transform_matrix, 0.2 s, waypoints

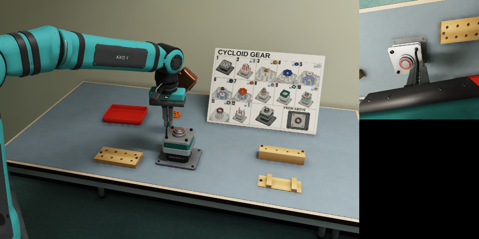R 546 -355 135, 1 0 -100, 0 100 0, 4. Camera -499 -557 749, 86 14 -49, 15 -99 -1
matrix: -1.000 -0.003 0.006 0.546 -0.003 1.000 -0.004 -0.355 -0.006 -0.004 -1.000 0.135; gripper: 0.004

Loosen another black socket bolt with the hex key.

matrix: -0.979 -0.201 0.000 0.545 -0.201 0.979 0.005 -0.348 -0.001 0.005 -1.000 0.135; gripper: 0.000
